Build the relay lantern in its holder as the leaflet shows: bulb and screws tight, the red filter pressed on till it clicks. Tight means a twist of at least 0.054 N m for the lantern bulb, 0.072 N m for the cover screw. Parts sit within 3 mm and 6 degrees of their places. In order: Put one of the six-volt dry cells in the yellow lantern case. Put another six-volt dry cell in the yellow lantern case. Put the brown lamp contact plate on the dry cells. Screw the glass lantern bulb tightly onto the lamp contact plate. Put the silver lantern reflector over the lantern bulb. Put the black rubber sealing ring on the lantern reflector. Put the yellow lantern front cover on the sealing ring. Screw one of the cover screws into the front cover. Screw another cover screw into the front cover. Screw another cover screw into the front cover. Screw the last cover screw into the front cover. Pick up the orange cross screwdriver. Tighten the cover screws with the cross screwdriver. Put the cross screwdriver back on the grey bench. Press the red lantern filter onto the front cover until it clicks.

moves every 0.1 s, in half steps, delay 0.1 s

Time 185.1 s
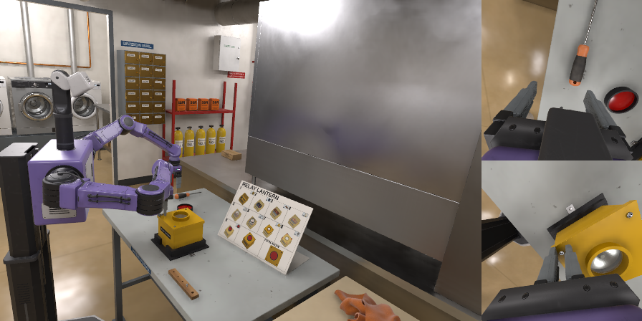C516 R420669581500600500593500538017e429615497 L407684712500600500568500427094e346586673

R498500500500438500500e486586507
R498500500500458502500e484588507
R500500498500480500500
hold
hold
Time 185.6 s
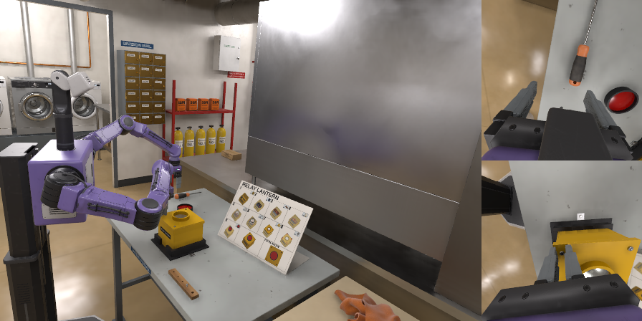C516 R420669581500600500569500572017e427628498 L407684712500600500568500427094e346586673

R500500500500500500500
hold
hold
R500500500500504500483
R500500500500514500500
R498500500500552500500e504484498
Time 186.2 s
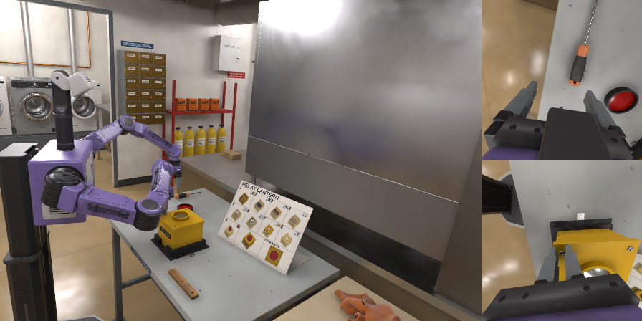C516 R420669581500600500569500572008e427628498 L407684712500600500568500427094e346586673

R500500500500592500500
R500500500500620500500e508464496
R500500500500630500500
R500500500500632500500e506462498
R500500500498632500500
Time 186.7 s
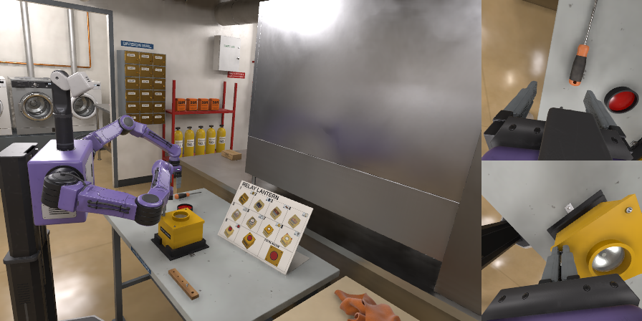C516 R420669581500600500599500514008e428622497 L407684712500600500568500427094e346586673

R500500500498632498500e504462502
R500498500498632498500
R502498500500632498500e502462502
R502498500500632500500
R502498500500632500500
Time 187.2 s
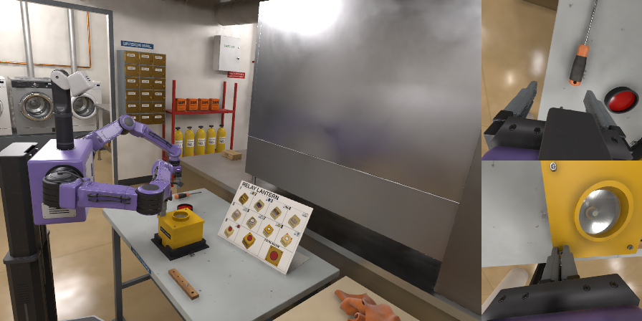C516 R419670581500600500563500423008e429613497 L407684712500600500568500427094e347586673

R502498500500632498500e500458502
R502498500498632498500
R502498500498632500500e496456508
R502498500498632500500e496456506
R502498500500632498500
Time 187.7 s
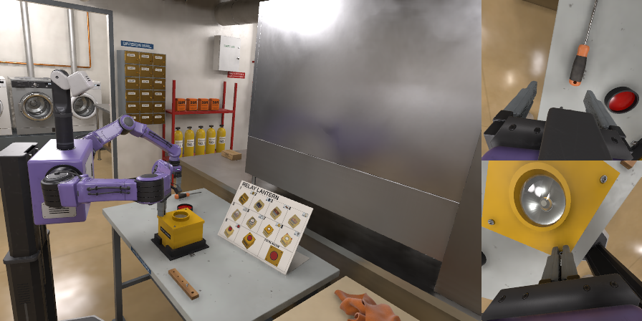C516 R419670581500600500467500406008e429603498 L407684712500600500568500427094e346586673

R502498500498632498500e492452510
R502498498498632498500
R502498498500632500500e490456509
R502498498500632500500
R502498500500632500500e487458511
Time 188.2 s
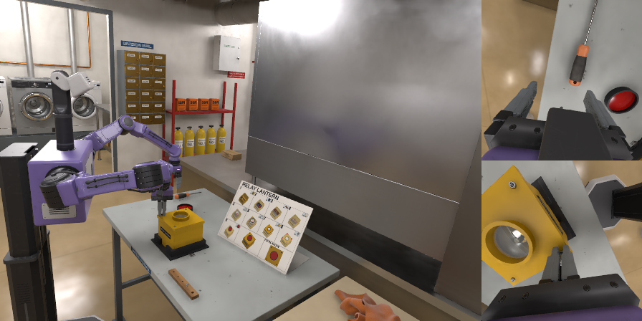C516 R420670581500600500402500479008e427593500 L407684712500600500568500427094e346586673

R500498500500632500500
R500496500498632500500e481452517
R500496500498632500500
R500496500498632500500e475450521
R500496500500632498500
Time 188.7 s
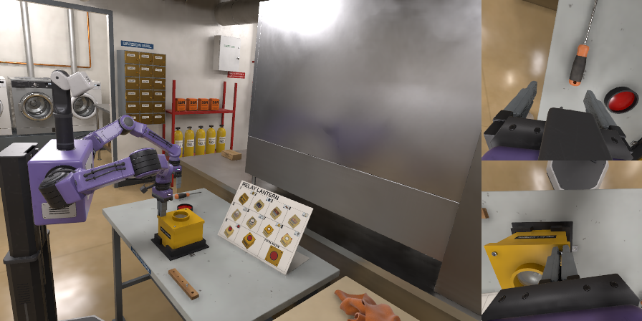C516 R420670581499600500432500573008e423582504 L407684712500600500568500427094e346586673

R500496500500632498500e471452523
R500496500500632498500
R500496500500632500500e465454528
R500496500500632500500
R500496500498632500500
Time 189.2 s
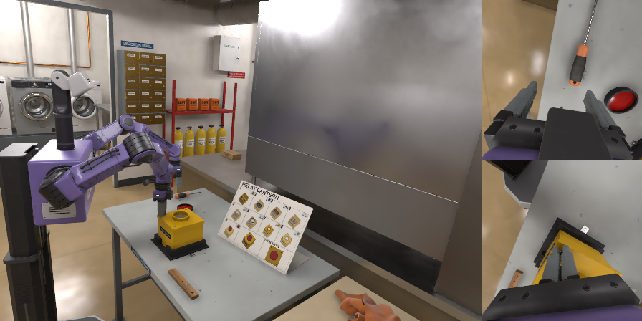C516 R420670581500600500527500596008e416571509 L407684712500600500568500427094e346586673

R498496500498632500500e429440555
R498496500498632498500e402434575
R500496502500624498500e392442579
R502496502500586498500
R502496500500542498500
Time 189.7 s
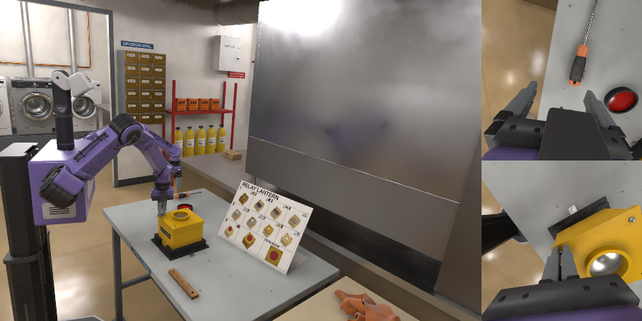C516 R419670581499600500596501527008e400558522 L407684712500600500568500427094e346586673

hold
hold
hold
R500500500500500500500
hold
hold
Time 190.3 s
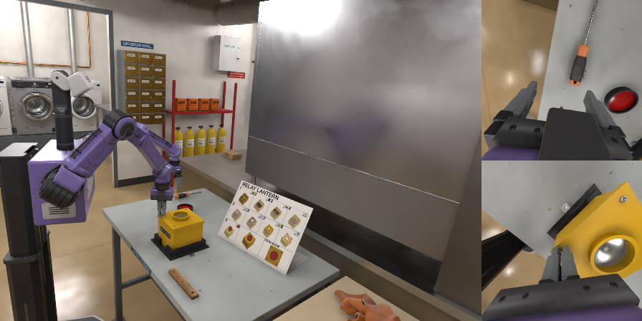C516 R419670581499600500600501508008e395557525 L407684712500600500568500427094e346586673

hold
R500498500500494500514
R502496500500484498509
R502496500500448498500
R500498498500408500500
R500500498500380500500e552522461
